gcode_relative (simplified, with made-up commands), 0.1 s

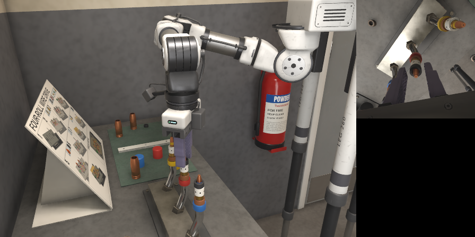R 557 322 177, 0 0 -100, -31 -95 0, 30. Base. Camera 534 868 494, 5 -92 -38, -100 -5 -3

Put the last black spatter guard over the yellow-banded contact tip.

G91 G1 X0.1 Y-2.1 Z17.2
